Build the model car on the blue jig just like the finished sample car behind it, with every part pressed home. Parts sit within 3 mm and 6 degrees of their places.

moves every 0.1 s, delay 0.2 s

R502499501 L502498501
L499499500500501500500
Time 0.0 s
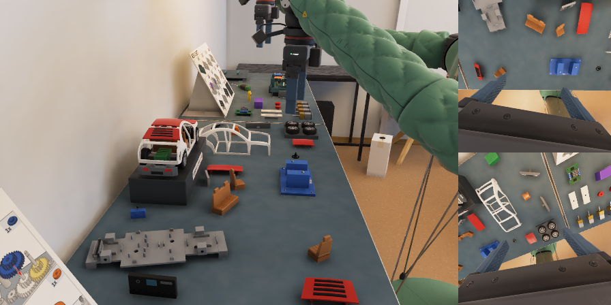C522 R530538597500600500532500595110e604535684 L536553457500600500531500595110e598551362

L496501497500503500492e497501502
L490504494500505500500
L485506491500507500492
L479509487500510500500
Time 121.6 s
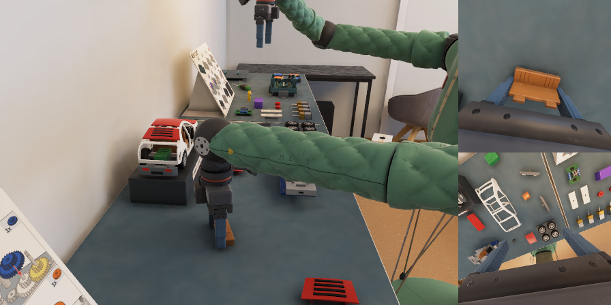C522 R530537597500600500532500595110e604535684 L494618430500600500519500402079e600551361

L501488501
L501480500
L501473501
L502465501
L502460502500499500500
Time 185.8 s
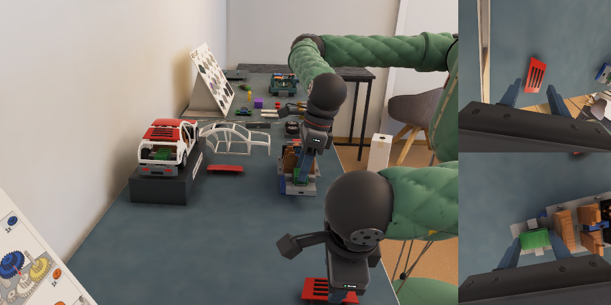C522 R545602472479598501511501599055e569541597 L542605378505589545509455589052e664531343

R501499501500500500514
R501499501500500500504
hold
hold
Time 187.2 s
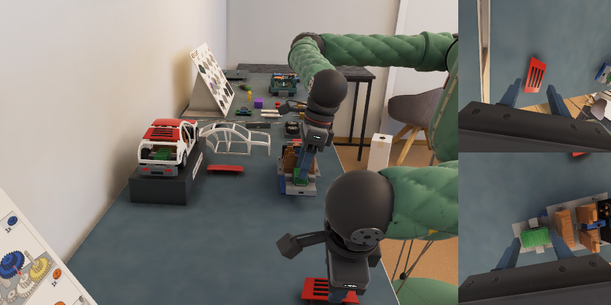C522 R545599471480598502511500599059e569540597 L542605378505589545509455589052e664531343

R499475501
R498471502500500500497
R498468504
R497465506500502500491
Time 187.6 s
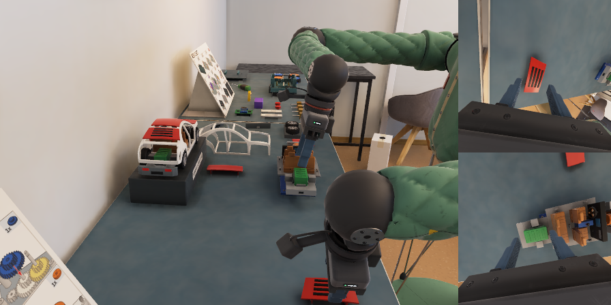C522 R544590472480598502511500599062e570535597 L542605379505589545509455589052e664531343

R495470511499505501500
R494477516498507501500
R493486524497510501500
R492491530496513501495
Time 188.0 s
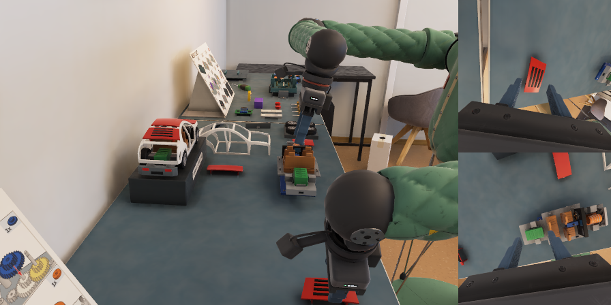C522 R542578475479598502515501599053e570528599 L542605378505589545509455589052e664531343

R491494533496515502500
R491494536496517502496
R490494537495518502500
R490494538495518502497
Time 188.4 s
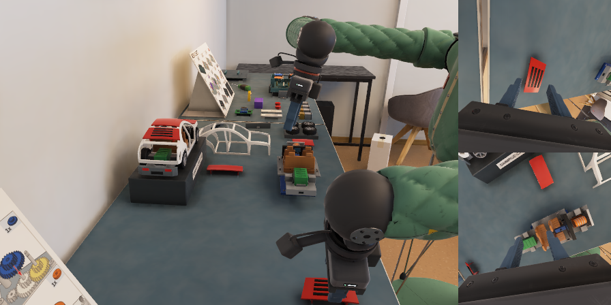C522 R537574488477597501535507594044e571527611 L542605379505589545509455589052e664531343

R490495539495517501500
R490495537496517501497
R489495538496518502500
R489496537495517502497
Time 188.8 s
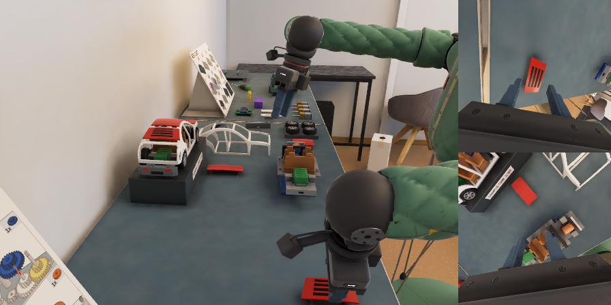C522 R532573504475597499558515580038e574528626 L542605379505589545509455589052e664531343

R489499537495517502500
R489502536495517502500e507513523
R488505536495517502500
R487507536496517501496
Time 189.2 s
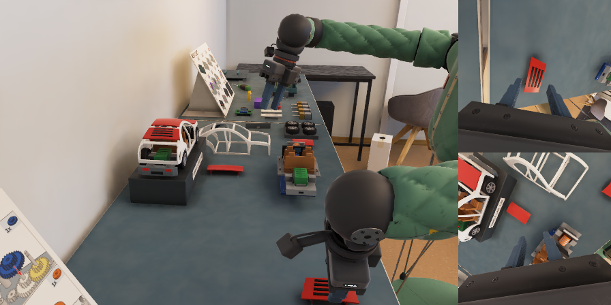C522 R527572520472596499576522561035e578529640 L542605379505589545509455589052e664531343

R487510535496517501500
R486511534495518502500
R485513534495518502500
R485513534495517502495
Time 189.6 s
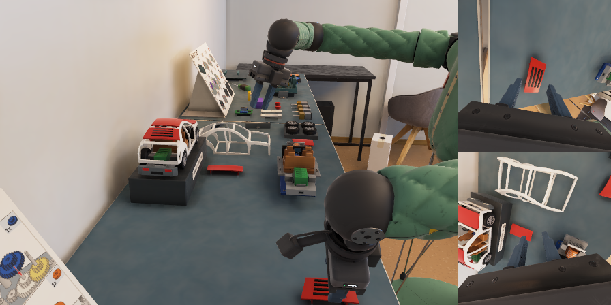C522 R521576535471596500588527538031e583534651 L542605379505589545509455589052e664531343

R485514534496517502500
R485513534496517502500
R487512529496515502500
R488511524496512502500
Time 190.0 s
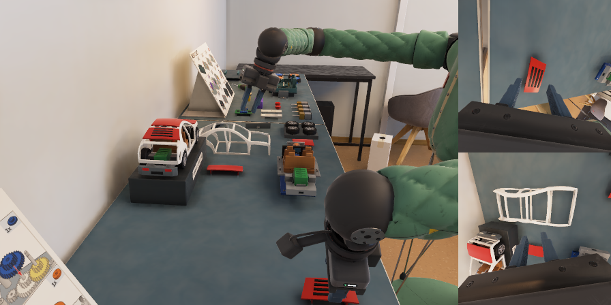C522 R513583550468595502594531512026e587540661 L542605379505589545509455589052e664531343

R490512518497509501500
R492514512499506501503
R493517506500503501500
R494517503500501500496
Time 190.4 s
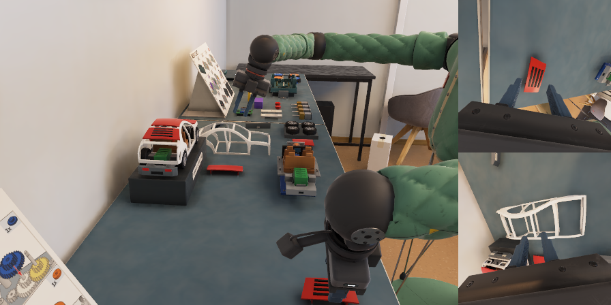C522 R508589559467594502594533494026e591545666 L542605379505589545509455589052e664531343

R495514501
R497510501
R499505501
hold
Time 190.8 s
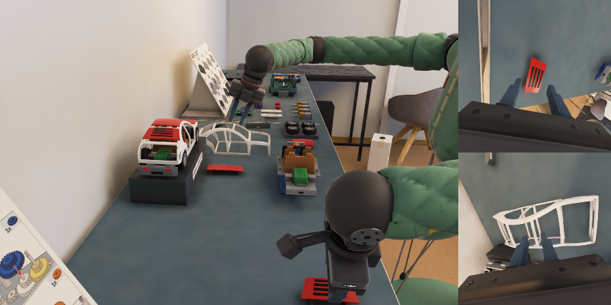C522 R505596560467594503594533493024e591549666 L542605379505589545509455589052e664531343

hold
R502498500
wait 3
R500501501500500500503
R499504501499500500495
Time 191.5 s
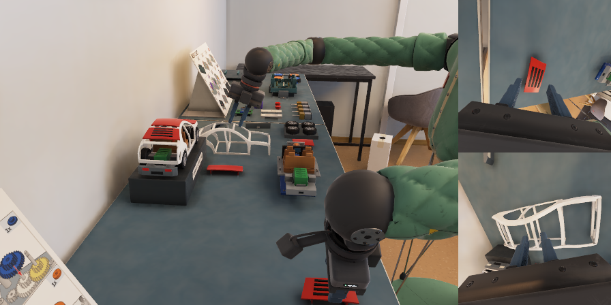C522 R505597560467594503594533493024e591550666 L542605379505589545509455589052e664531343

R499508500
R499509501500500501494
R499508501
R499506501
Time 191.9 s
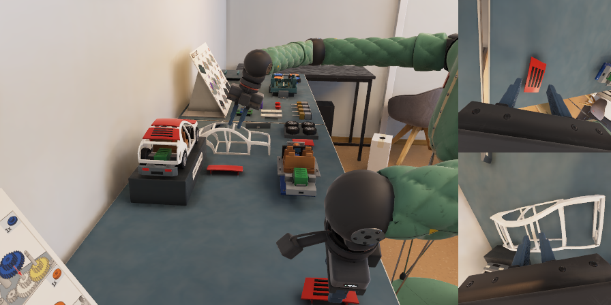C522 R504599560467594502594533492019e591551666 L542605379505589545509455589052e664531343

hold
hold
R501498501
hold
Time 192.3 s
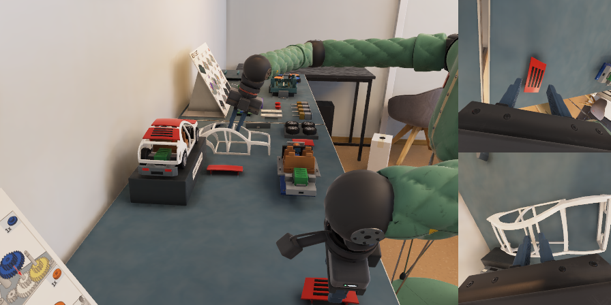C522 R503602560466594503594534493017e590553665 L542605379505589545509455589052e664531343

R501499501500500500483
hold
hold
hold
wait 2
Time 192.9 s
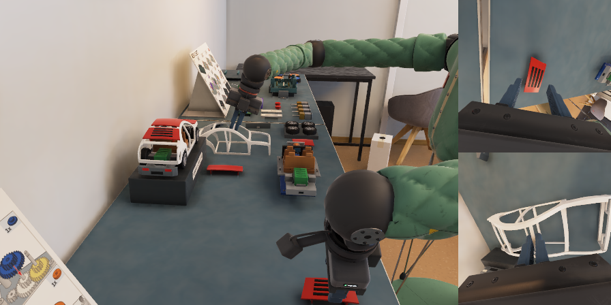C522 R503603560466594503594534493006e591553665 L542605379505589545509455589052e664531343

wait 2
R501494501
R501489501
R501485500
R502485500
R502486501
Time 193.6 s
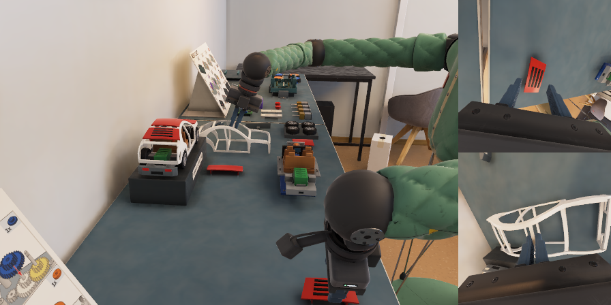C522 R503600560467594502594534493005e590552665 L542605379505589545509455589052e664531343

R501488501
R501492501
hold
hold
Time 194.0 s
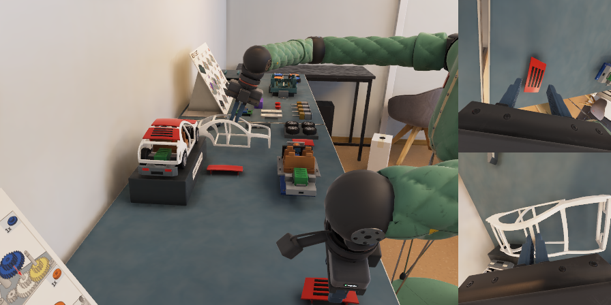C522 R503595560467594503594534493005e590549665 L542605379505589545509455589052e664531343

hold
R505495500
R508491500
R513485499
R518481499
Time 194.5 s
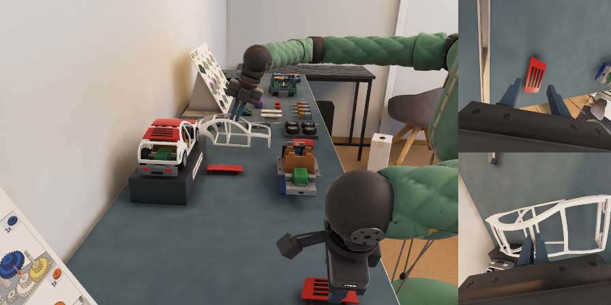C522 R504595560467594503594534493005e590549666 L542605379505589545509455589052e664531343

R522477499
R524476498
R525477496500498500500
R525477493500496500500
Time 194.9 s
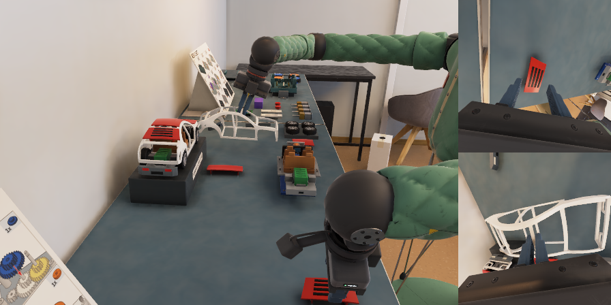C522 R510588560466594502594534493005e592545668 L542605379505589545509455589052e664531343

R526478489500493500500
R527480486500491499500
R527481484500489499500
R526482482500488500500
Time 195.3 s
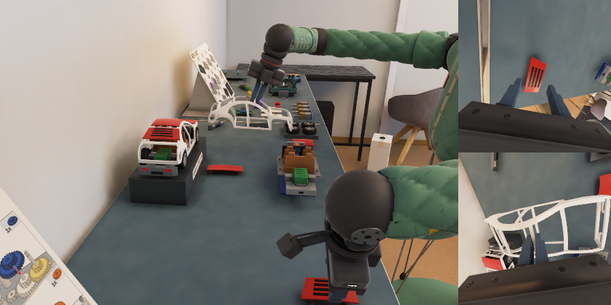C522 R521578556466594500594534498005e593540670 L542605379505589545509455589052e664531343

R525483481500487500500
R522486481500487499500
R519488481500486500500
R515491482500487500500
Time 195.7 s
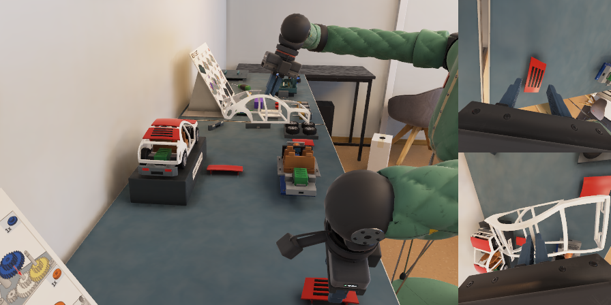C522 R532571549467594495593534515005e593537669 L542605378505589545509455589052e664531343

R512493482500487500500
R509495482500487499500
R507497481500486500500
R505498481500486500500
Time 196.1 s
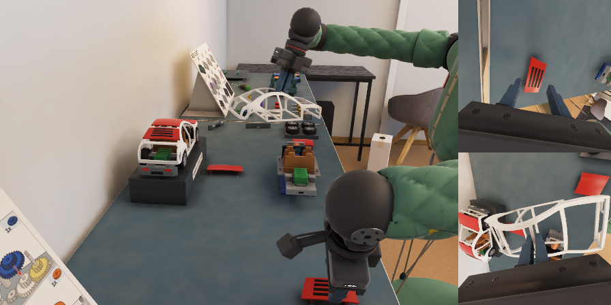C522 R538568540469594489588533533005e591536666 L542605379505589545509455589052e664531343

R504499481500487500500
R505498482500487500500
R505498482500487500500
R505498481499487500500
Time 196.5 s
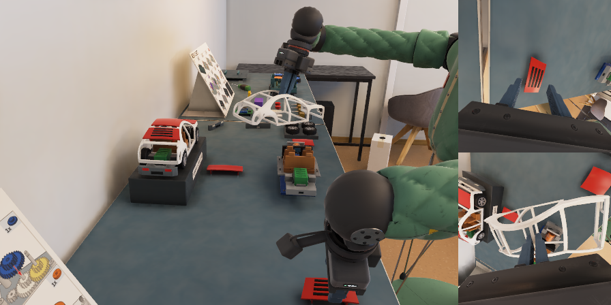C522 R540567532473595483580532551005e588537661 L542605379505589545509455589052e664531343

R505498481499487500500
R505498482500487500500
R505498482500487500500
R505498481500487500500
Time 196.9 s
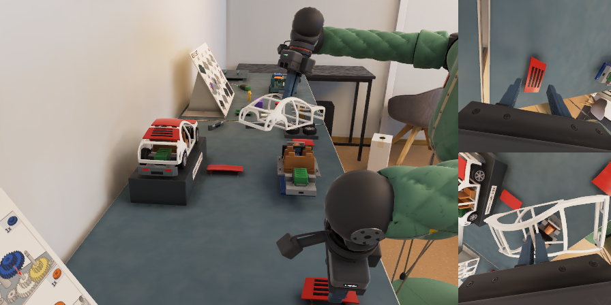C522 R541567523477595478568532566005e585538656 L542605378505589545509455589052e664531343

R505498481500486500500
R505499482500487500500
R505499482500487500500
R505498483500487500500
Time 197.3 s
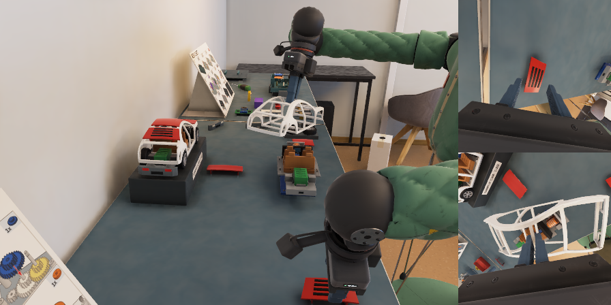C522 R543567515482595474554532578005e582539650 L542605378505589545509455589052e664531343

R505498483500487500500
R505498482500486500500
R506498482500486500500
R505498482500487500500
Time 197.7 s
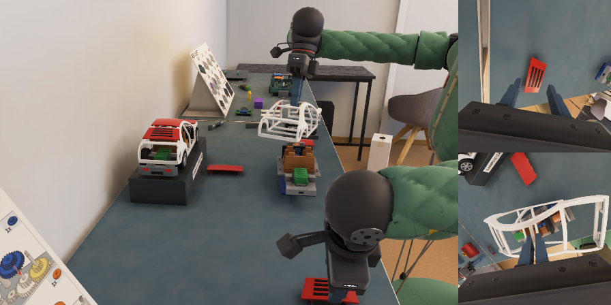C522 R545567507488595471538531587005e579540644 L542605379505589545509455589052e664531343

R505498483500488500500
R505499485500489500500
R504500489500491500500
R504501492500494500500
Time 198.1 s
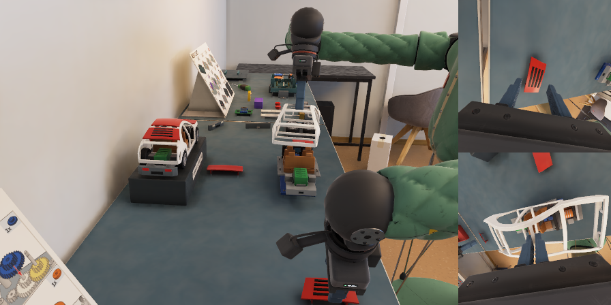C522 R546567499494595470519531593005e576541636 L542605378505589545509455589052e664531343

R502504496500497500500
R501508499
R501510500
R502509500
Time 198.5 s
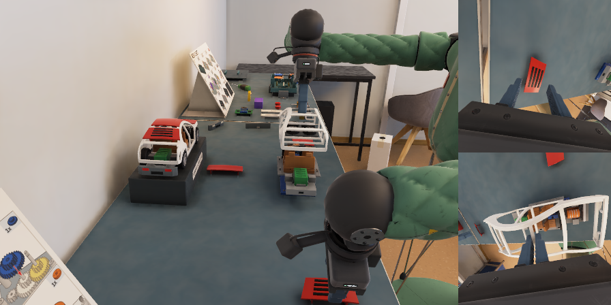C522 R547569495497595470510530595005e575542633 L542605379505589545509455589052e664531343

R502504501500499500500
R501500501
hold
hold
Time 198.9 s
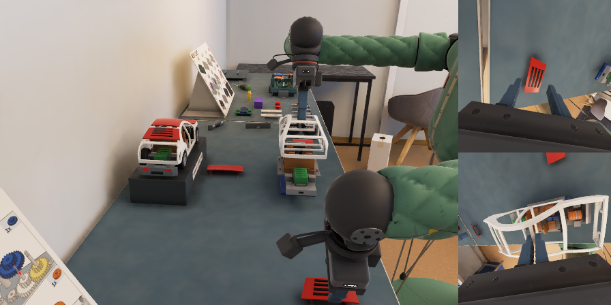C522 R547573495497595470510530595005e575544633 L542605379505589545509455589052e664531343

hold
R502499501
R502500501501500501500
hold
R501499501501500500500
R501499502501500500500
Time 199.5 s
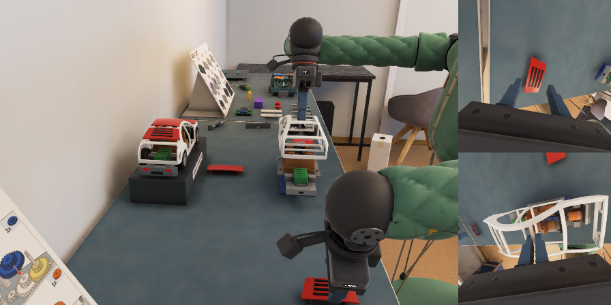C522 R547573495497596470509530595005e575544633 L542605379505589545509455589052e664531343

R502499502501500500500
R502499502501501500500
R502500501501501500500
R501500501501500500500
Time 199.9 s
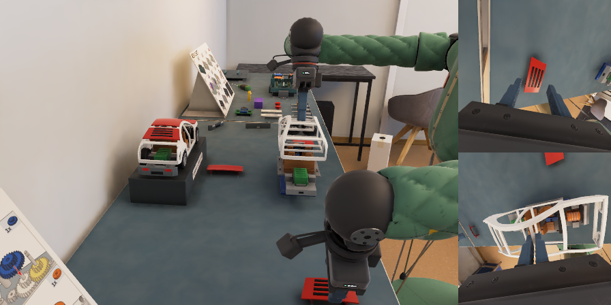C522 R547574495497596472509528596005e575544633 L542605378505589545509455589052e664531343

hold
hold
hold
R502500500501500501500
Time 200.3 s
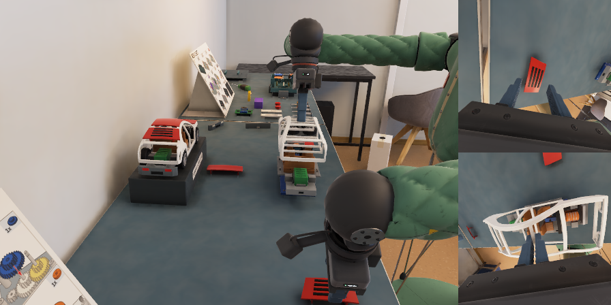C522 R547574496497596474510527596005e575543632 L542605378505589545509455589052e664531343

R502502500
R502503500
R502503500
R502504501
R502505501
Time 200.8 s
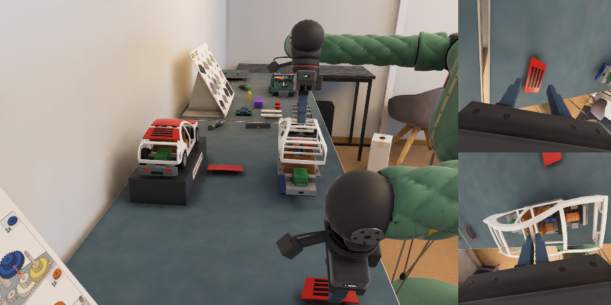C522 R547576495496597475510526596005e575543632 L542605378505589545509455589052e664531343

R501505500
R501504500
R502504500501500500500
R502505501
